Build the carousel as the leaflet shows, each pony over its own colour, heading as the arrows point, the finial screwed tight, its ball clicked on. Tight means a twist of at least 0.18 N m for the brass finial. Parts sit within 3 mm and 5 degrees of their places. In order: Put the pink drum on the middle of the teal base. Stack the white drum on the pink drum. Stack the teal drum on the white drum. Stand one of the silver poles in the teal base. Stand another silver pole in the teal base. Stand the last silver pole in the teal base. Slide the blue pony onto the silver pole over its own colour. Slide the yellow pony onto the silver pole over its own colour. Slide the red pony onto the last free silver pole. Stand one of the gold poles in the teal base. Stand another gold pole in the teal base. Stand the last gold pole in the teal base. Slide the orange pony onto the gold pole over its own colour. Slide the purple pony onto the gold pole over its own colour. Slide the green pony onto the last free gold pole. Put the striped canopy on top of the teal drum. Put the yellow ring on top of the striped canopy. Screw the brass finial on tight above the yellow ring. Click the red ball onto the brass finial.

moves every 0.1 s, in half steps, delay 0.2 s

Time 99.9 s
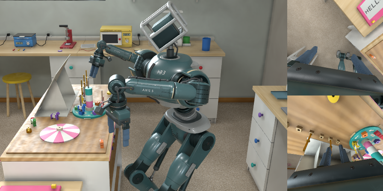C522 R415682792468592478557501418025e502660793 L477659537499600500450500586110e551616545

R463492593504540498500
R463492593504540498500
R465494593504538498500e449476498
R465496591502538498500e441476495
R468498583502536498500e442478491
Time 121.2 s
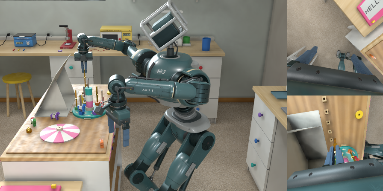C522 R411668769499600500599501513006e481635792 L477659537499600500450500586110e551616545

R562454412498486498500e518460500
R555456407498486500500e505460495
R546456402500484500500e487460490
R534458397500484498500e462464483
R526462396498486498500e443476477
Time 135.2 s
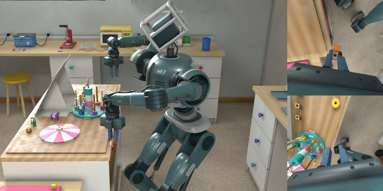C522 R457674757500600500586500551024e526623789 L466704611499600500589500454015e514628557

L505500495500536500500
L504500498500522500500
hold
hold
hold
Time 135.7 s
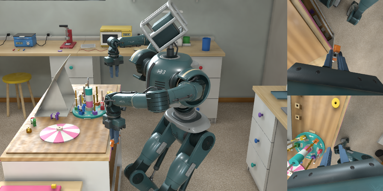C522 R457674757500600500586500551024e526623789 L467704610499600500572500431015e515628556

L502500498500516500500
L503500496500532500500
L505500495500538500500e506492497
L506500497500538500500
L506498497500538500500
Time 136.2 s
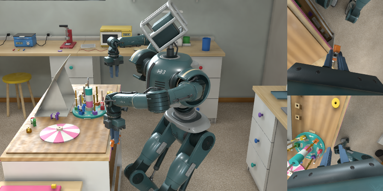C522 R457674757500600500586500552024e526623789 L468704609499600500561500421015e516628556

L505498495500540500500
L507500493500540500500
L507500495500538500500
L508500497500538500500
L506500497500538500500
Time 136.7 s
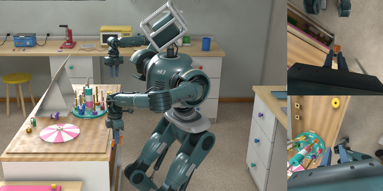C522 R457674757500600500586500551024e526623789 L469704608499600500530500405015e517628554

L505500495500538500500
L505500495500538500500
L505502495500540500500e507496495
L505502495500540500500
L505502495500538500500
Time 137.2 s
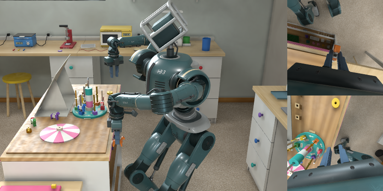C522 R457674757500600500586500551024e526623789 L471704607499600500495499400015e519629553

L505502495500538500500
L506504497500538500500
L506504497500538500500
L504506498500532500500
L502504498500526500500
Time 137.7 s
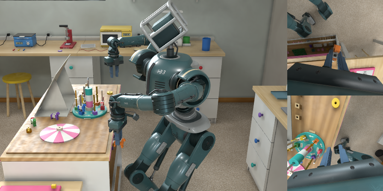C522 R457674757500600500586500551024e526623789 L472705606499600499458499409015e520630552

L500502500500514500500
hold
hold
R500496500 L500496500500500500500e498488502
R500484500e498486500 L500484500e498476502
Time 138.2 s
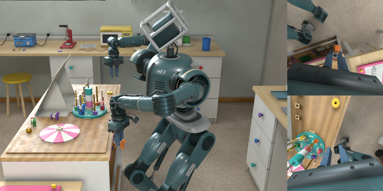C522 R457674757500600500586500551024e526623789 L473705606499600500447499415015e521630552

R500468500e498472500 L500468500e500464500
R500454500e500460500 L500454500e502458500
R500450500e500456500 L500450500e502456500
R500452500e500458500 L500452500e502456500
R500460500e500460500 L500460500e500460500
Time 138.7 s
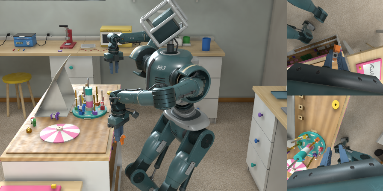C522 R457665757500600500586500551024e526616789 L473696606499600500447499415015e521621552

R500462500e500460500 L500460500e500460500
R500462500e500460500 L500462500e500462500
R500464500e500462500 L500466500e500464500
R500476500e500466502 L500476500e498470500
Le500484498
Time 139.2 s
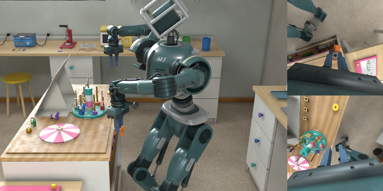C522 R457655757500600500586500551024e526605789 L473686606499600500447499415015e521611552

hold
hold
hold
hold
B499499498
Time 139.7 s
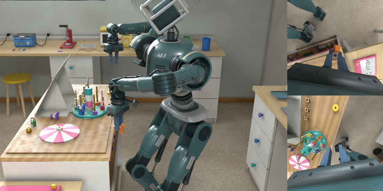C522 R457654757500600500586500551024e526603789 L473685606499600500447499415015e520609552

B497493488
B494485474
B491477459
B489472450
B487470445
B487471446
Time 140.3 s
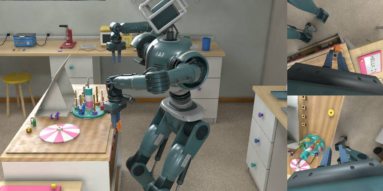C522 R464654771500600501590500544024e537603799 L466685619499600500440499420015e507609564

B489474453
B492480464
B496489479
B498495490
B499494488
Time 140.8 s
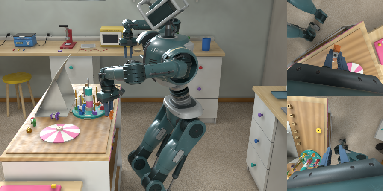C522 R480654798500600500596500528024e555603812 L457685647499600499428499431015e489609584

B499486475
B498477461
R500502504 B496471451
B495468447
B495469448
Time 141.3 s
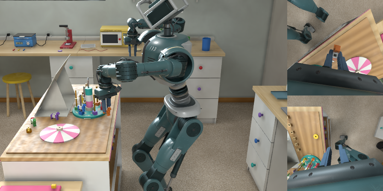C522 R490654812500600500598500518024e565603818 L451685665499600500421499439015e477609598

B496473454
B497479464
B499487477
hold
hold
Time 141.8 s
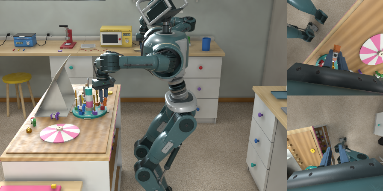C522 R506654831500600500600500504024e582603826 L446685691499600500413499451015e462609622

hold
hold
hold
hold
hold
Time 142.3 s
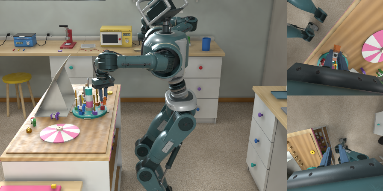C522 R507654831500600500600500503024e582603826 L446685692499600500412499452015e462609621

E505501
E524504
E555510
E586516
E605520
E603520
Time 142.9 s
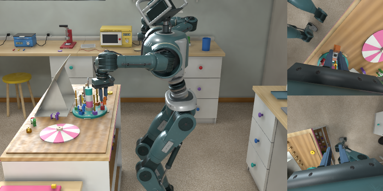C522 R507654831500600500600500503024e582603826 L446685692499600500412499452015e462609622

E580515
hold
hold
hold
hold
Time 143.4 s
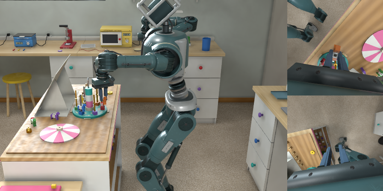C522 R507654831500600500600500503024e582603826 L446685692499600500412499452015e462609622

hold
hold
hold
L500494500500490500500
L500490502500480500500
L498484506500470500500
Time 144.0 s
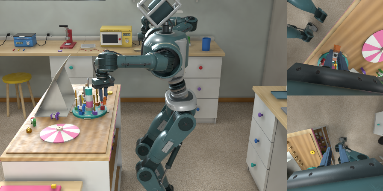C522 R507654831500600500600500503024e582603826 L446684692499600500414499450015e462609621

L497484510500464500500
L495484512500462500500
L495484514500462500500
L495486516500462500500
L495488518500462500500e493488516
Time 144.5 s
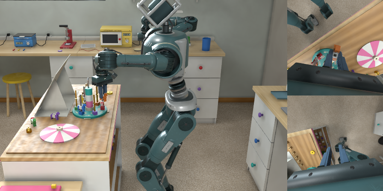C522 R507654831500600500600500503024e582603826 L445680694499600500433499425015e461607623

L495490518500462500500e493486518
L495490518500462500500
L495492518500462500500
L493492518500462500500
L493492518502462500500
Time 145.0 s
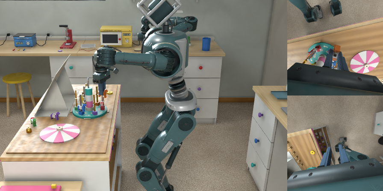C522 R507654831500600500600500503024e582603826 L444677699499600500466500406015e459605628

L493492520502462500500
L495492520500462500500
L495494520500462500500e494490524
L493494520500462500500e495488520
L493494518500462500500e495490520
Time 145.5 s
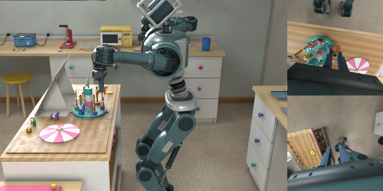C522 R507654831500600500600500503024e582603826 L442676704499600500497500400015e457604633

L493494518500462500500
L493496520500462500500
L493496520500462500500
L495496520500462500500
L495494520500460500500
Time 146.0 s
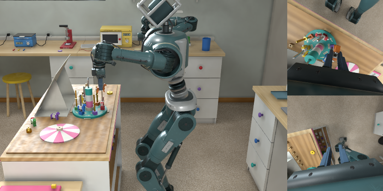C522 R507654831500600500600500503024e582603826 L441674709499600500531501405015e456602638

L495494520500460500500e497488520
L493496518500462500500
L493496518500462500500
L493496520500462500500
L493496520500462500500
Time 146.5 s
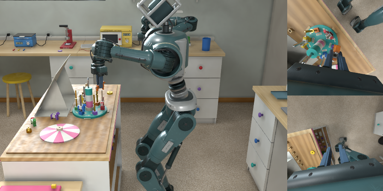C522 R507654831500600500600500503024e582603826 L439673715499600500566501425015e455600643

L493496520500462500500
L493496520500462500500e499490520
L493496520500462500500e499490522
L493496520500462500500e499492522
L493498520500462500500e499496520
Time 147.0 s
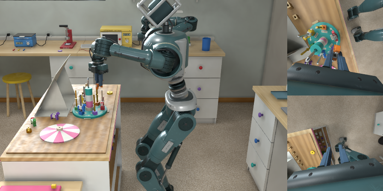C522 R507654831500600500600500503024e582603826 L437672720499600500586501448015e454599649

L493498520500462500500e499496520
L495498520500462500500e499496520
L495498520500462500500e499496520
L493498520500462500500e499496522
L493498520500462500500e501494520
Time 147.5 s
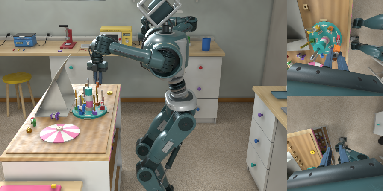C522 R507654831500600500600500503024e582603826 L436671725499600500598501481015e454598655

L493498520502462500500
L493498520500462500500
L493498520500462500500
L495500520500462500500
L495500520500462500500
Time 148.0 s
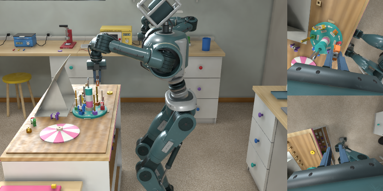C522 R507654831500600500600500503024e582603826 L434671731499600500598500519015e454597661

L493500520500462500500e504492526
L493500520500462500500
L493502520500460500500
L493504520500462500500
L493504520502462500500
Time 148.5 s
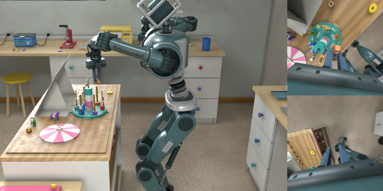C522 R507654831500600500600500503024e582603826 L433671736500600500587500549015e455597667

L495506520502462500500
L495508518500462500500
L495512516500462500500e504500524
L495514512500462500500
L497514508500468500500
